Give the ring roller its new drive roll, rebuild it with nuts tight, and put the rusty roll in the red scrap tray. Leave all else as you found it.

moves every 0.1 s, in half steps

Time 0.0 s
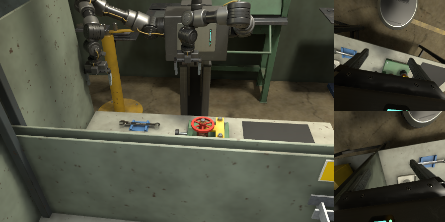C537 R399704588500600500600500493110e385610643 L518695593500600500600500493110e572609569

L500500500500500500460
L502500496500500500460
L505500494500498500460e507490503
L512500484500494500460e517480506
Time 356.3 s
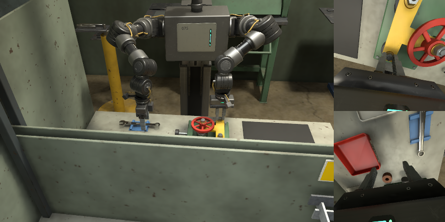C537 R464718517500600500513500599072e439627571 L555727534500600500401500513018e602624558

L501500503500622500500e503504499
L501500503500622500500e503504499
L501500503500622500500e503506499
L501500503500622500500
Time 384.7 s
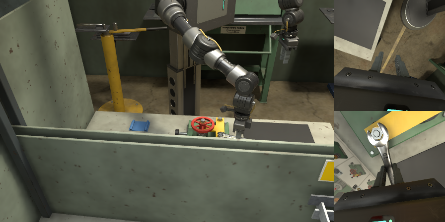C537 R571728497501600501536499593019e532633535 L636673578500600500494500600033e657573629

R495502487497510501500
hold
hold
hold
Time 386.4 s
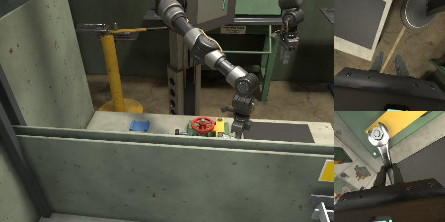C537 R570728495500600500545500589019e533634536 L637673578500600500494500600033e657573629

R509498500500492500500
R515498496
R522500495e551508533
R529500496
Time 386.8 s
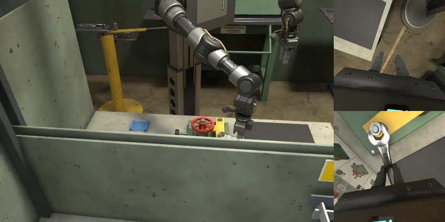C537 R573729495500600501543499590019e539635540 L636673578500600500494500600033e656573629

R531494495
R520490496497496501500
R504486500498494499500e491482487
R499472506500486500500e465456462
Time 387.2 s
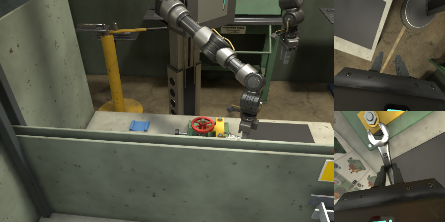C537 R577727494500600500540500592019e545636544 L637673578500600500494500600033e657572629

R500456515500474500500e446442446
R504450544500468500500
R511446571501466498500
R513464601503464499500e441460466
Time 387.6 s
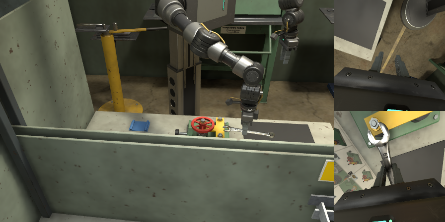C537 R578718502500600499521501598019e531624533 L636673578500600500494500600033e657573629

R512484622502462501500e463478481
R513500634502464501500e482494492
R515504635502464501500e496502500
R511520620502466501500e508512506
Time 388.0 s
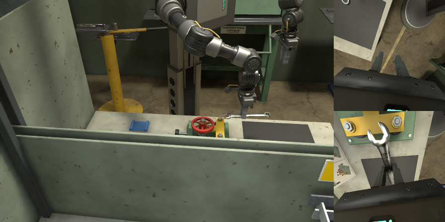C537 R581716527500600499495501600019e526621530 L636673578500600500494500600033e657573629

R506538597502470501500
R502550563502480501500
R501550531
R498534508
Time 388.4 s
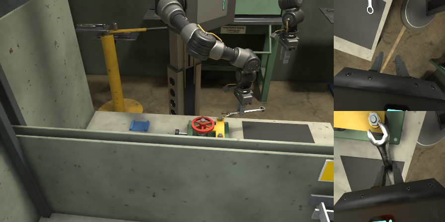C537 R582725541500600500480500598019e529627533 L636673578500600500494500600033e657573629

R494520499
R494506495
R491500496
R491498496
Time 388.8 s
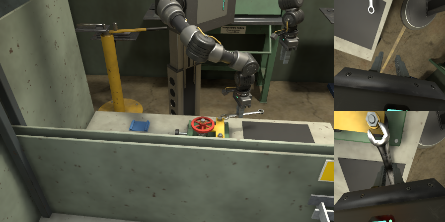C537 R580728541500600500480500598019e528629533 L636673578500600500494500600033e657573629

R493500497
R491500500500498500500
R488500503500494500500
R488500503500492500500
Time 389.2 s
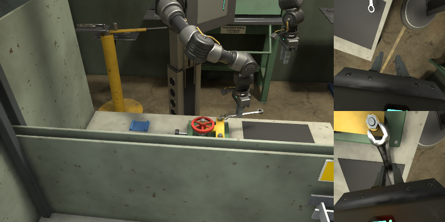C537 R580728541501600500479500598019e526629532 L637673578500600500494500600033e657573629

R488500501499492502500
R495498497500498500500
R499498493500504500500
R501500489500510500500
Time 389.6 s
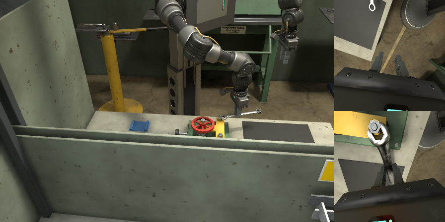C537 R578728541500600500478500598019e525629532 L636673578500600500494500600033e657573629

R501502489500512500500
R500502491
hold
hold
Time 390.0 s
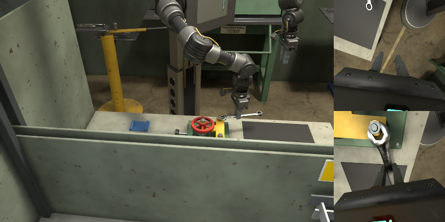C537 R578728539500600500484500599019e525630532 L636673578500600500494500600033e657573629

hold
R496500500500494500500
R490500502500492500500
R487500499
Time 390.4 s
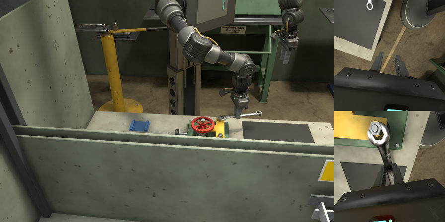C537 R577728539500600500481500598019e524630531 L637673578500600500494500600033e657573629

R487500494500500500500
R493500486500514500500
R499500478500528500500
R501500465500548500500
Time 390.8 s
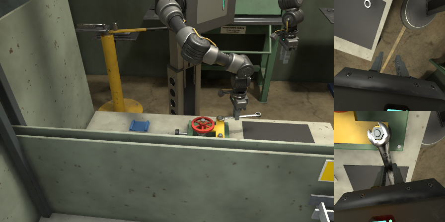C537 R576729537500600500490500599019e523630531 L636673578500600500494500600033e657573629

R497498454500564500500
R489498447497574501500
R483500446499578502500
R475502449499580502500
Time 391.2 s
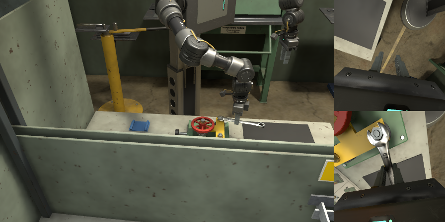C537 R575728527500600501538499592019e520633531 L637673578500600500494500600033e657573629

R470502455497576501500
R467502463497568501500
R468502470500560500500
R472502476500548500500
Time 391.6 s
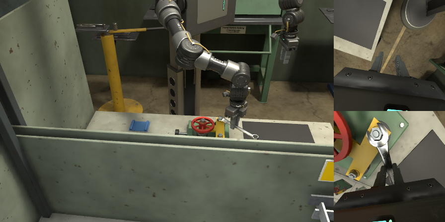C537 R570729519500600500576500565019e515635530 L637673578500600500494500600033e657573629

R475502482500534500500
R484502488499518502500
R490502493499508502500
hold
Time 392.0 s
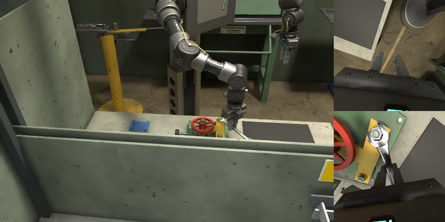C537 R568729517501600501585499553019e513636529 L637673578500600500494500600033e657573629

hold
R488502492499510502500
R485502491499516502500
R485502491499518502500
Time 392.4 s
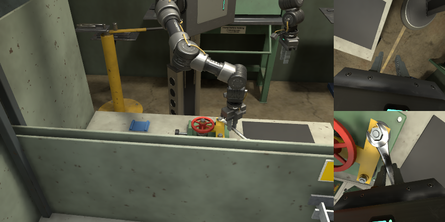C537 R567729517501600501587499549019e512636529 L637673578500600500494500600033e657573629

R485500493499514502500e495496497
R487500494499510502500e495494497
hold
hold
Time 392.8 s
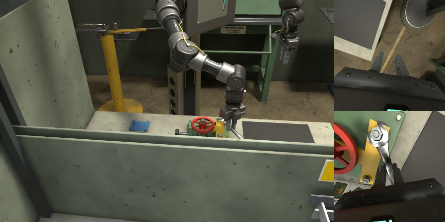C537 R566729516501600501590499543019e511636529 L637673578500600500494500600033e657573629

hold
R489500495499508502500
R485498493499514502500
R484498492499518502500
R483498494499516502500
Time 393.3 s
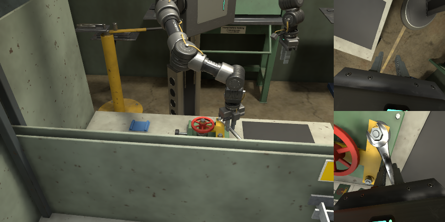C537 R564729515501600500593499537019e510636529 L637673578500600500494500600033e657573629

hold
hold
hold
R497498501499494502500
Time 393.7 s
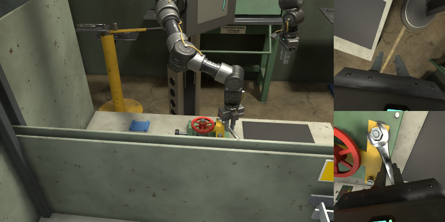C537 R564729515501600500594499534019e509636529 L637673578500600500494500600033e657573629

R501498503499486502500
R504498500499486502500
R506498496
R508496488
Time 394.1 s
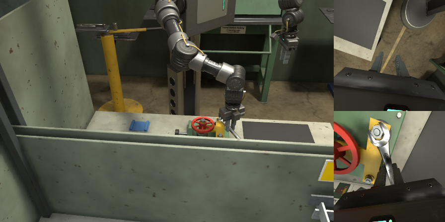C537 R565729515500600500592500540019e511636529 L636673578500600500494500600033e656573629

R512496484
R516498479 L500500500
R517498477
R511492485498496499500
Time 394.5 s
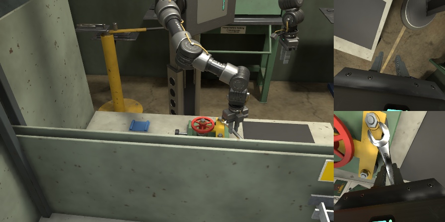C537 R568728511500600500592500540019e516635530 L637673578500600500494500600033e657573629

R504482495498494499500
R497466501500488500500
R489452504500484500500 L497498501
R465436513500480500500e451448477
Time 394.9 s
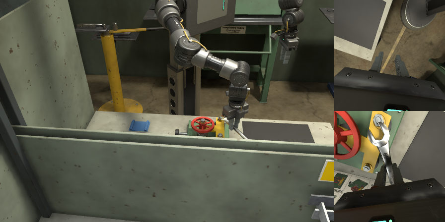C537 R567721511500600499587500548019e514632529 L636673578500600500494500600033e657573629

R435432525500478500500e420428472
R400448535502478501500e395434475
R375470546502478501500e377458485
R366488550502476501500e369484497
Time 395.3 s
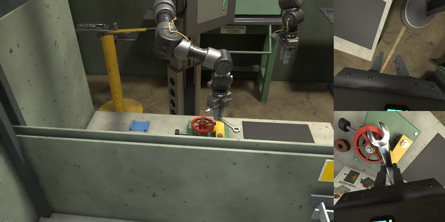C537 R546712518500600499578501562019e494620524 L636673578500600500494500600033e657572629

R369496549502476501500e371490506
R373500547502476501500
R372502544502476501500
R370502548502474501500
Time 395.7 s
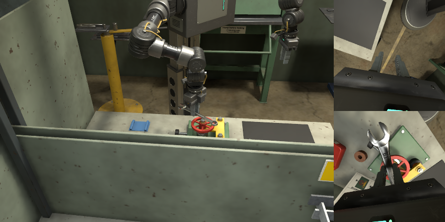C537 R520712527500600499566500575019e468618527 L636673578500600500494500600033e656573629

R367502553502474501500
R371502555500474500500
R374502554500474500500
R375502550500474500500
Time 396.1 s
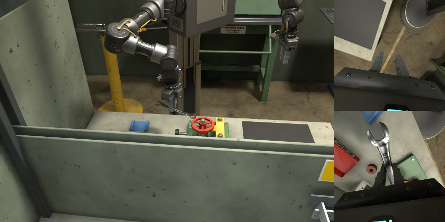C537 R493713538501600499551500586019e442618538 L636673578500600500494500600033e656573629

R373502549502476501500
R373506547502476501500
R375512546500476500500
R378530545500478500500
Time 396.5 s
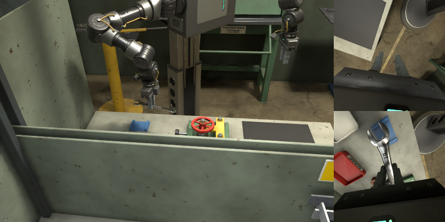C537 R468715548501600500535500594019e419614558 L636673578500600500494500600033e656573629

R386552542499478502500
R404578535499478502500
R428598526500478500500
R453606516500478500500
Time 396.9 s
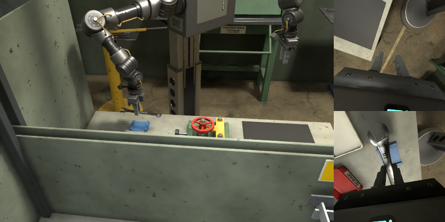C537 R449732554500600500521500598019e412612566 L636673578500600500494500600033e656573629

R473604510500480500500
R490584507498488499500
R497558505
R500532504
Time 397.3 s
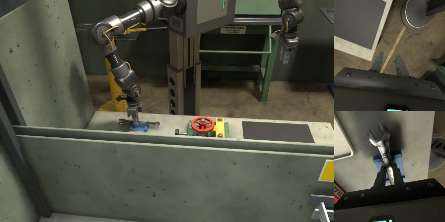C537 R447748555500600500513500599019e419620558 L636673578500600500494500600033e656573629

R501516503500500500500
R502508501
R502506501
R502504501
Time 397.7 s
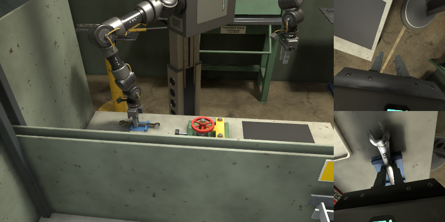C537 R447750556500600500514500599019e421622556 L636673578500600500494500600033e656573629

hold
hold
R502502501500500500521
hold
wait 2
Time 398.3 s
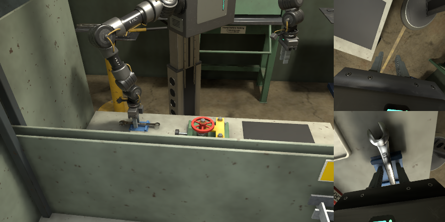C537 R447750556500600500513500599040e421623556 L636673578500600500494500600033e656573629

hold
hold
R500496500
R500492500
R500482500500498500532
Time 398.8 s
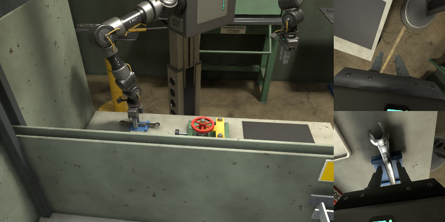C537 R447750556500600500514500599040e421622556 L636673578500600500494500600033e656573629

R503466499
R510454487500494500500
R526450468500484500500
R548460443500474500500
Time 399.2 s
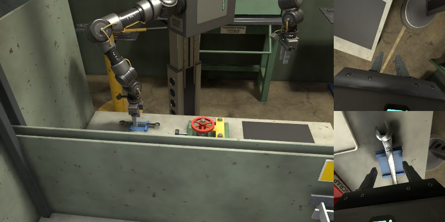C537 R449742553500600500508500600072e418618559 L636673578500600500494500600033e656573629

R572476421500470500500
R584494409500468500500
R590500405499468502500
R588502406501466503500
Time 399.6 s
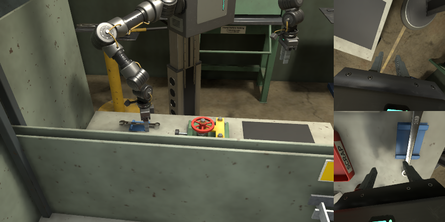C537 R465739535500600500486500599072e427622550 L636673578500600500494500600033e656573629

R588500404500466500500
R587496402500466500500
R586494405500468500500
R581494412500470500500
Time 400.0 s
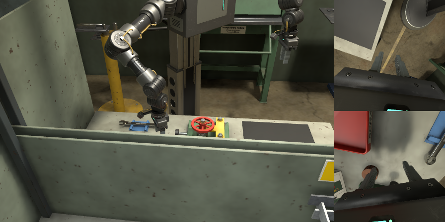C537 R483738516500600501462500593072e444627538 L636673578500600500494500600033e656573629

R569500428497472501500
R552504445497476501500
R535508463500484500500
R518508480500492500500
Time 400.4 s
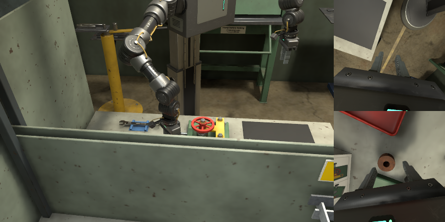C537 R494739504500600501447500585072e457630532 L636673578500600500494500600033e656573629

hold
hold
hold
hold
